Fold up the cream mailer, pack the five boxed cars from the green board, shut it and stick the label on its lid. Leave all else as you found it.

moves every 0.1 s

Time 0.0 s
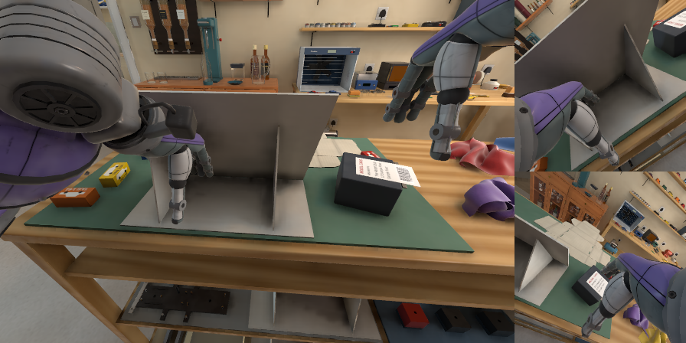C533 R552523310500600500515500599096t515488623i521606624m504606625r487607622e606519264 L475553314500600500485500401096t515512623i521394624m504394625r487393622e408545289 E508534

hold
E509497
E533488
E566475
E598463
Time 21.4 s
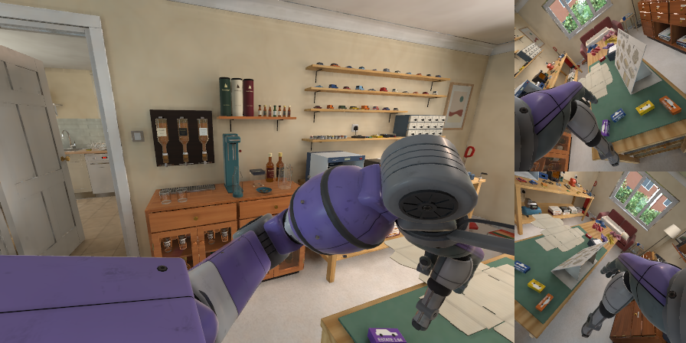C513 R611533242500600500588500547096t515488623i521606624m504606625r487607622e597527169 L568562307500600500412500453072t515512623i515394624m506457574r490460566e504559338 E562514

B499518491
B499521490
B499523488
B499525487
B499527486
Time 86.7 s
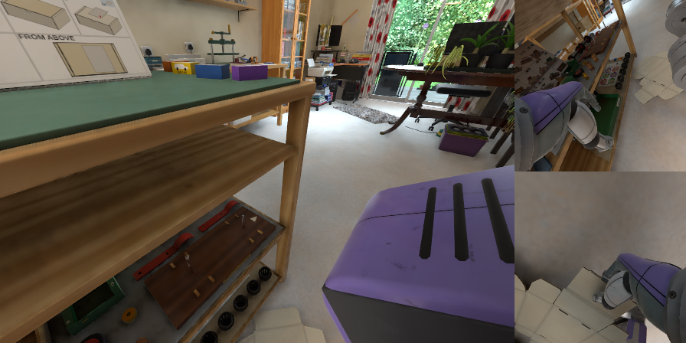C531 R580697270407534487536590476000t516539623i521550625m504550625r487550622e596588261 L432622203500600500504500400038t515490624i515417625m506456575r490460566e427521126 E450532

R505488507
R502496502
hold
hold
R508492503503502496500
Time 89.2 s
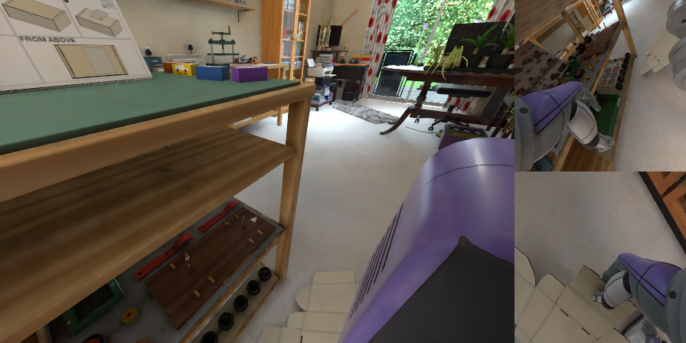C531 R602666291438577518573564477000t517539624i521551626m506549625r488546620e613540289 L432621203500600500504500400038t515490624i515417625m506456575r490460566e427520127 E450532

R500486500e501486501 L500487500e501486500
R500483500e501484502 L500483500e501483501
R500480500e501480503 L500479500e502479500
R500477500t502539477i497473485m499490494r500498499e501478502 L500476500e503477500
R500479501e501480502 L500479500e502479500
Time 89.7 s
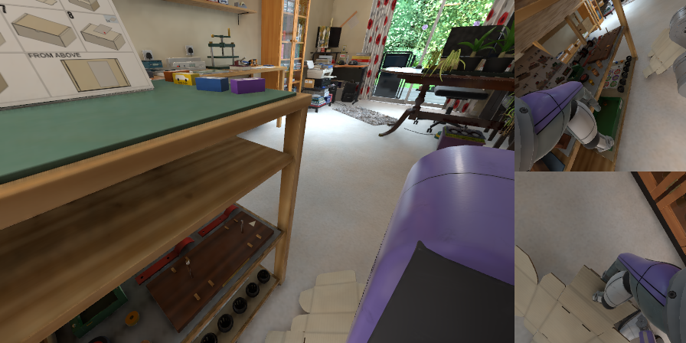C531 R601662292438577518573564477000t517539624i521551626m505549625r488546620e612536291 L430617204500600500504500400038t515490624i515417625m506456575r490460566e427517128 E450532

R499481500501500501500e501482502 L500481500e502481499
R499483500e502484501 L500483500e501483499
R500482500e502483501 L500482500501500501500e501483499
R500480500e502480502 L500479500e502481498
R500478501e501478502 L500477500e502479498
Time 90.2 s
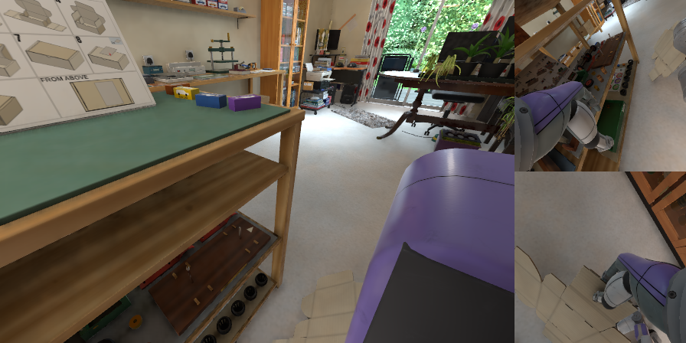C531 R598663294438576519573565478000t516539624i521551626m502548624r488546620e610537295 L428617207499600501504501400038t515490624i515417625m506456575r490460566e425517129 E450532

R500478501e501478502 L500478500e502479498
R499481500t501539477i497473484e501481502 L500481500e502483498
R499482500e501482502 L499482500e501484498
R500480500e501480502 L499480500e502482498
R500480500e501481502 L500480500e502482498
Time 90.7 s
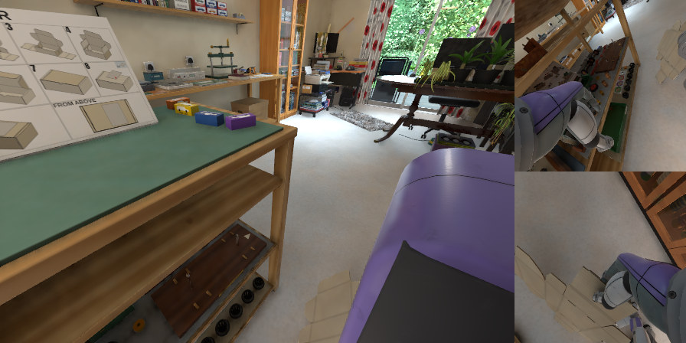C531 R594664297438576519573565478000t516539624i521551625m502548624r488546620e607538299 L424618209499600501504501400038t515490624i515417625m506456575r490460566e423519131 E450532

R500481500e501481502 L500480500e502482498
R499481500e501481502 L500481500e502483498
R500482500e501483501 L500483500e501485498
R500481500e501481502 L500481500e502483498
R500481500e500482502 L500481500e502484498
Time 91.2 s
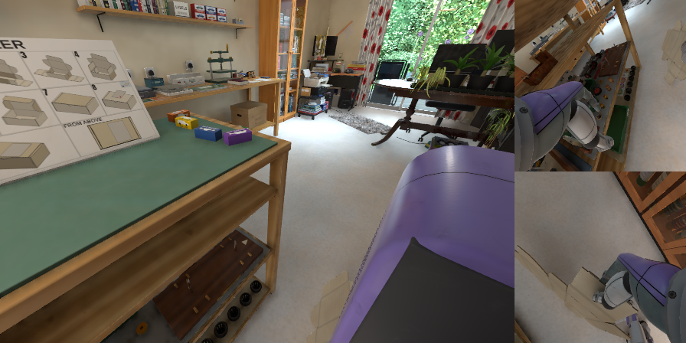C531 R591665300438576519573565478000t516538624i521550625m502548624r488546620e604540303 L421620212499600501504501400038t515490624i515417625m506456575r490460566e421522132 E450532

R499480500e500480502 L500480500e502482498
R500480501e501480501 L500480500e502482498
R500480500e501481501 L500481500e502483498
R500480500e500481501 L500481500e502483499
R500481500e500481502 L500481500e501482499
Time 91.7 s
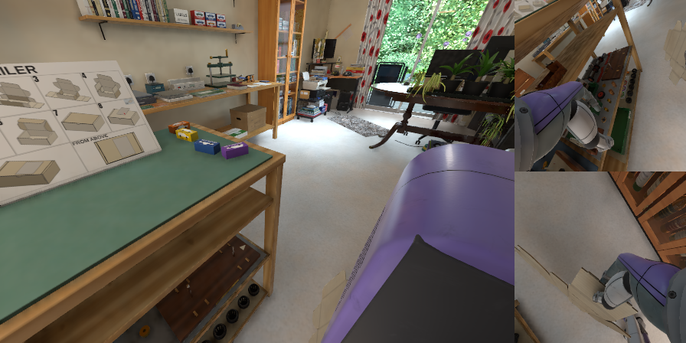C531 R588666302438576519573565478000t516538624i521550625m502548624r488546620e601541307 L419621214499600501504501400038t515490624i515417625m506456575r490460566e420524134 E450532

R500481500e500482501 L500481500e502483499
R500483500t500540477r501499500e501483500 L500482500e502485498
R500483499e500483501 L500482500e501484499
R499480500e500480502 L500480500e501481500
R500480501e499481502 L500481500e501482500
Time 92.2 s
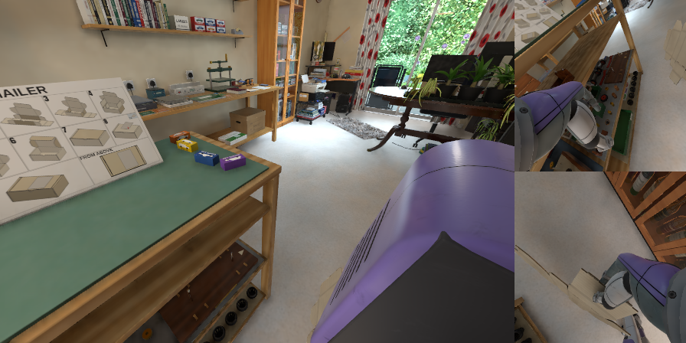C531 R586667304438576519573565478000t515538624i521550625m502548624r488547621e599542310 L416622216499600501504501400038t515490624i515417625m506456575r490460566e418526135 E450532

R500480500e499481502 L499481500e501481500
R500481500e500481501 L499481500e500480501
R500481500e499482502 L500481500e500480501
R500480501e498481503 L501480500e500480501
R500478500e498479503 L500478501e500478501
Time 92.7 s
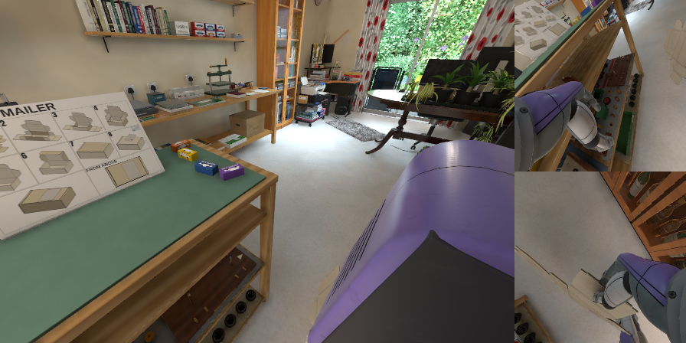C531 R584667306438576519573565478000t515538624i521550625m502548624r488547621e596542313 L414621218499600501504501400038t515490624i515417625m506456575r490460566e416525137 E450532

R500479500e499479502 L500479500e500478502
R500479499e498480502 L500479500e500477502
R500481500e499481502 L500481500e500479502
R499481500e498482502 L500482500e500480502
R500481500e498482502 L500481500e500480501
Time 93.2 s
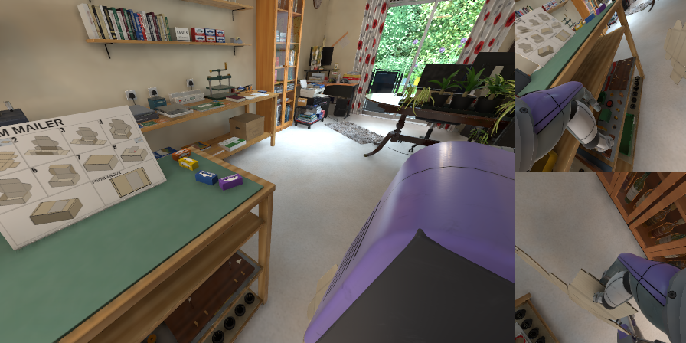C531 R582666307438576519573565478000t515538624i521550625m502548624r488547621e593542316 L412621219499600501504501400038t515490624i515417625m506456575r490460566e415524139 E450532

R500481500e499481501 L500480500e500479501
R500481500e500481500 L500481500e500479502
R500482499e503482497 L500483500e499480502
R501485499e507484493 L500486499e499483502
R501489499e507487493 L500488499e499486502
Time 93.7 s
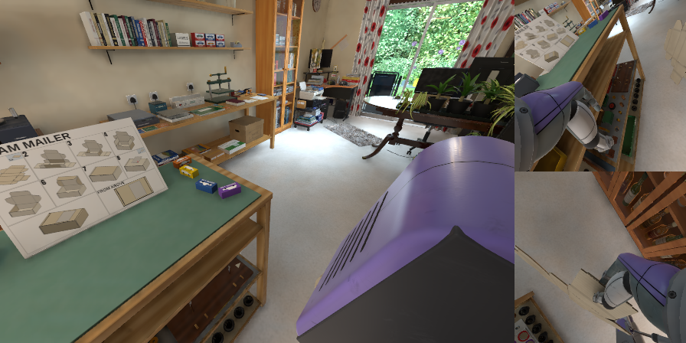C531 R581667309438576519573565478000t515538624i521550625m502548624r488547621e592543317 L410622221499600501504501400038t515490624i515417625m506456575r490460566e413524142 E450532

R500492500e503491496 L500492500e499491502
R500495500e500495499 L501496500499500499500e500495502
Rt500540476m503489494 Le500498500
L500500500
R500500500500500500500
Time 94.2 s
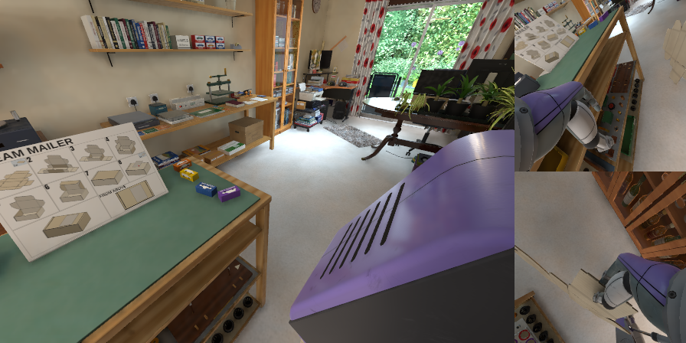C531 R580669309438576519573565478000t515538624i521550625m503548624r488547621e592544317 L410624221500600500504500400038t515490624i515417625m506456575r490460566e412525143 E450532

Rm501491495
hold
Rm502490495 B498500500
Rm503488494 B488501500
B473502500
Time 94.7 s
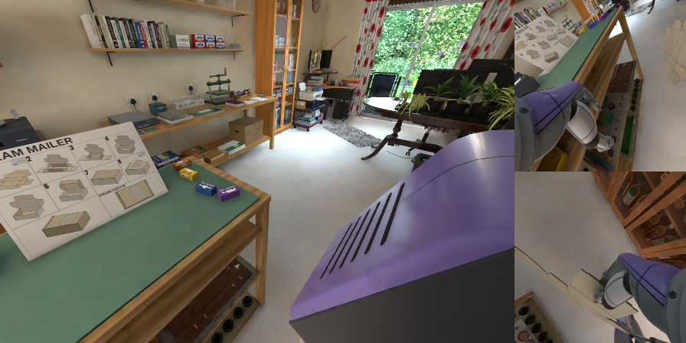C532 R581669309438577518573564477000t515538624i521550625m503548625r488547621e593543316 L410624221500600500504500400038t515490624i515417625m506456575r490460566e413525142 E450532

Rm502489494 L502498498 B459504501
Rm501492496 B450504501
Rm499494497r500498499 B450504500
Rm498496498 B456504500
Rm499494497 B468503500
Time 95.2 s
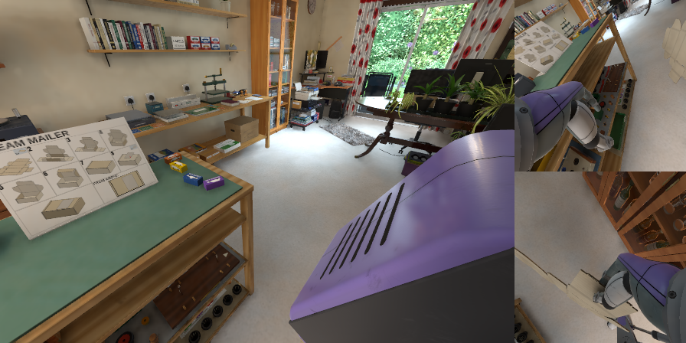C531 R580669309438576519573565478000t515538624i521550625m504549625r488548621e591544317 L410624221500600500504500400038t515490624i515417625m506456575r490460566e411525143 E450532

Rt501540476m500491495 B484501500
hold
Rm501490494
Rm502488493
hold
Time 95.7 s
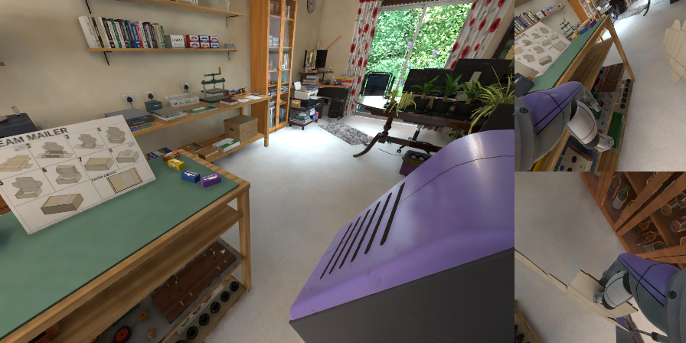C531 R580669309438576519573565478000t514538624i521550625m504549625r488548621e592544316 L410624221500600500504500400038t515490624i515417625m506456575r490460566e412525143 E450532

Rm501491495
Rm498495498
R499500500
Rm499493497
Rm500491495
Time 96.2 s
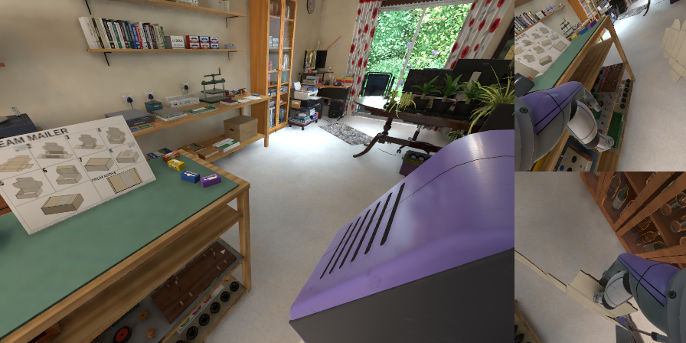C531 R580669309438576519573565478000t514538624i521550625m504550626r488548621e592544317 L410624221500600500504500400038t515490624i515417625m506456575r490460566e412525143 E450532

hold
R499496501e500497500 L499496500e500495501
R498489502t502540476m502489494e500489500 L499487501e500486502
R498481502501500501500e499482501 L499479501501500501500e501477502
R499476501e497477503 L499474501e501471503
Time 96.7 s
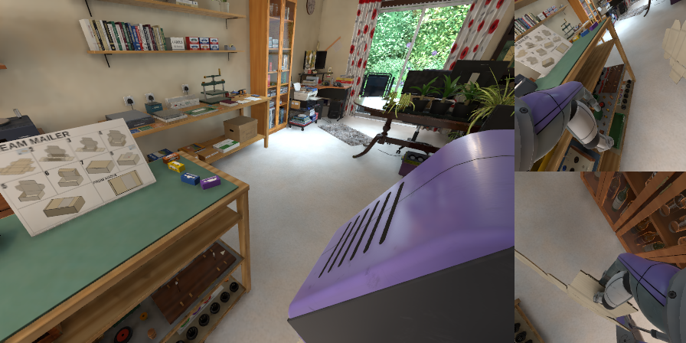C531 R579668310438576519573565478000t514538624i521550625m503549625r488548621e590542318 L409623222500600500504500400038t515490624i515417625m506456575r490460566e411522144 E450532

R500477500e500478501 L500476500e501473504
R500481500m501490495e504480497 L500481499e500476504
R501484499e506483494 L501485499e499480505
R503490498499500499500e510488490 L502493499499500499500e498487506
R502497498m502489494e507494492 L501500499
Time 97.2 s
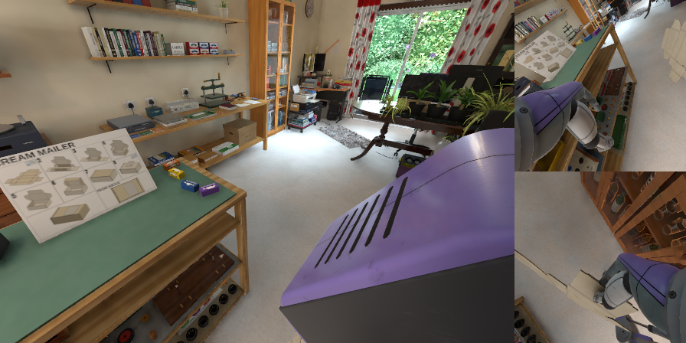C531 R576669313438576519573565478000t514538624i521550625m503549625r488548621e589544319 L405624225500600500504500400038t515490624i515417625m506456575r490460566e407522150 E450532

R501500498e501499497
Re498501501
Rm501491494
hold
E509502
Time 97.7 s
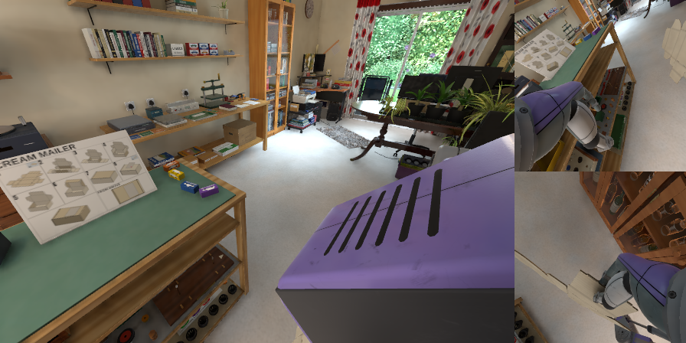C531 R576670313438576519573565477000t514538624i521550625m505549625r488548621e589545319 L405625225500600500504500400038t515490624i515417625m506456575r490460566e407524150 E450532

Rm500492496 E532507
E563514
L500500500 E587519
Rt503540476m501490495 E593520
E578516
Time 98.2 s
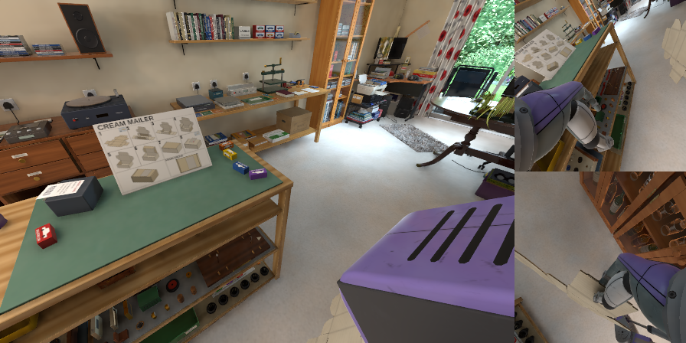C535 R599669286447576537562565455000t514538624i521550625m504549625r488548621e614543287 L410624257500600500472500404038t515490624i515417625m506456575r490460566e387522185 E469536

hold
Rm500492496
hold
hold
hold
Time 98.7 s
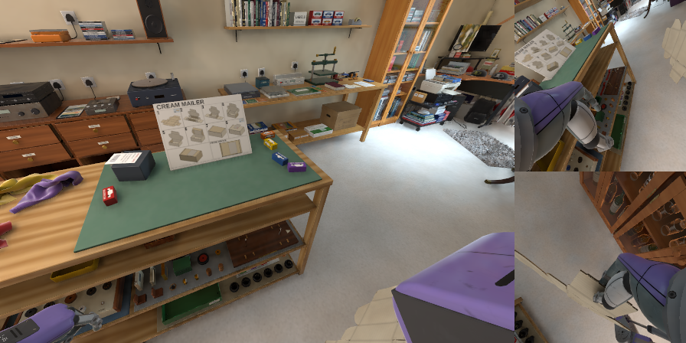C537 R607668269454576545554565446000t515538624i521550625m505549625r488548621e622543268 L416623272500600500456500410038t515490624i515417625m506456575r490460566e382521205 E478538

hold
hold
R497501507498503498500
R493502513496506495500
R491503515495507495500 L500500500
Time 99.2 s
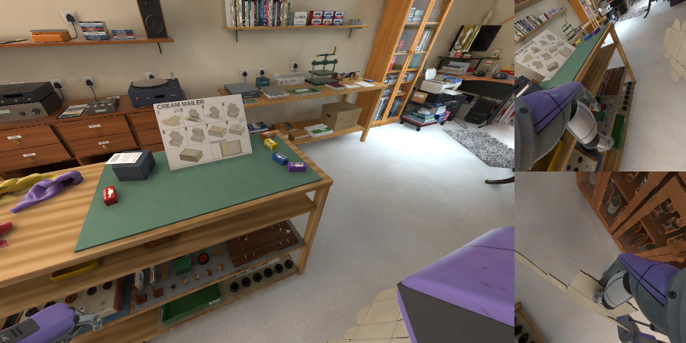C537 R606668272459579545554561442000t515538624i521550625m505549625r488548621e621543269 L416623272500600500456500410038t515490624i515417625m506456575r490460566e382521205 E478538

R490503515494509495500
R489502517492511495500
R487501520490513495500
R485501521488514495500i497475485r501496498
R485501523487516495500
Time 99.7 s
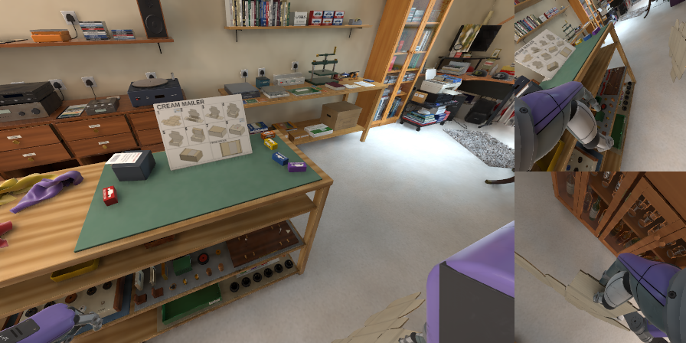C537 R600670282476589538544545422000t514538624i521550625m505550625r488548622e620547270 L416623272500600500456500410038t515490624i515417625m506456575r490460566e382521205 E478538

R483501525487517496500
R483500525488517496500e491527503
R484499525489518496500e489526506
R485498527490519497500
R486496526492519498500
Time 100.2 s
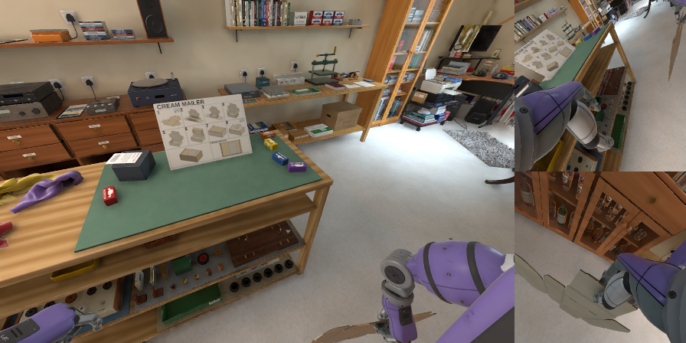C537 R592670295493597522517523404000t514538624i521550625m505550625r488549621e615561272 L416623272500600500456500410038t515490624i515417625m506456575r490460566e382521205 E478538

R486495526493520498500
R486494525494521499500
R487492525495521500500t504540476m500491495
R488491525496521500500
R489491525497521501500
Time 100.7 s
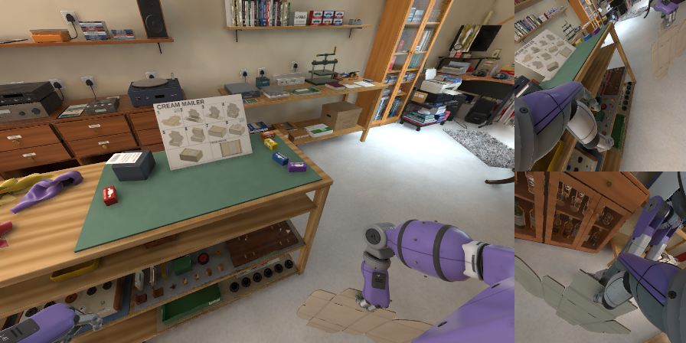C537 R585666309500599511478511403000t514538624i521550625m506550625r488549622e608570277 L416623272500600500456500410038t515490624i515417625m506456575r490460566e382521205 E478538

R489490525498521501500
R489490524498521501500
R489490524498521501500
R489489524499521501500
R488488524499521501500
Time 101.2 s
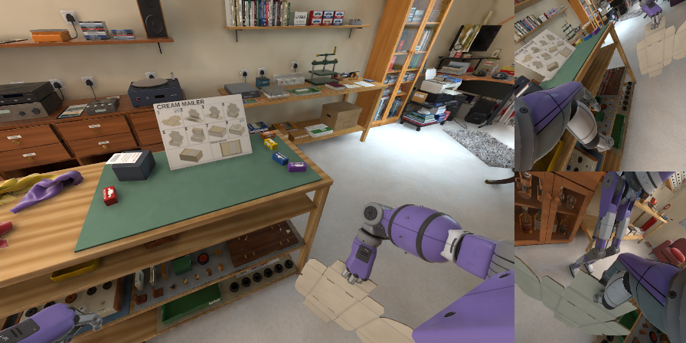C537 R579660322502600507441506420000t514538624i521550625m506550625r488549622e603573281 L416623272500600500456500410038t515490624i515417625m506456575r490460566e382521205 E478538

R488488524499521501500
R488488523498522501500
R488487521498521502500
R487485520499521502500
R486483520499521502500t505540476i497475486r501495497
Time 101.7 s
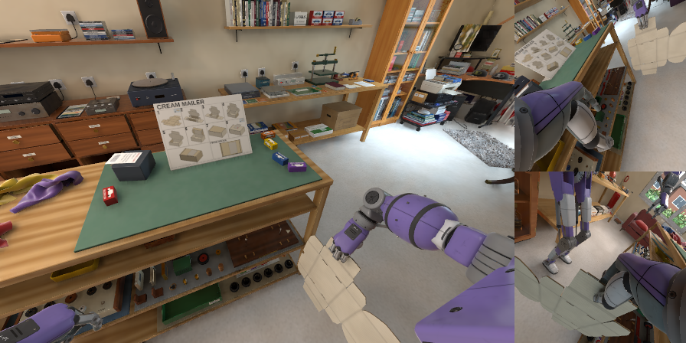C537 R572653334501600503414502450000t514538624i521550625m506550625r488549622e601574284 L416623272500600500456500410038t515490624i515417625m506456575r490460566e382521205 E478538

R485482519499521502500
R484481518500521502500
R484479516500521502500e509490497
R483477515500522503500i497474485r500497498
R482476513500521503500
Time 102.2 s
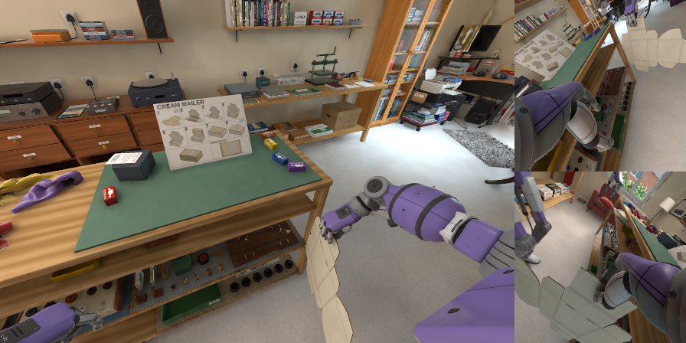C537 R563642344498600502401498489000t515539623i521551625m506550626r488548621e604571283 L416623272500600500456500410038t515490624i515417625m506456575r490460566e382522205 E478538

R482475511500521503500
R481472511500521503500
R480470510500521503500
R479469508501521503500
R478468508501522503500
